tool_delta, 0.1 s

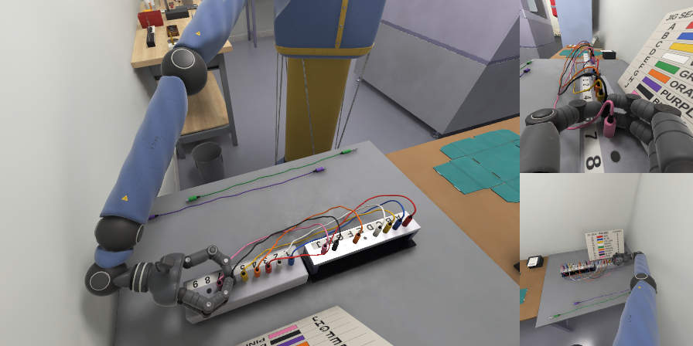R -97 566 187, 96 28 5, 5 0 -100, 6, tips 0 -17 160, 15 10 161, -15 13 160. Base. Camera 652, -4 73 68, 100 5 0

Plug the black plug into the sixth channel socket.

R496499501500500500494t500512493i500490495m500492496 B500500500
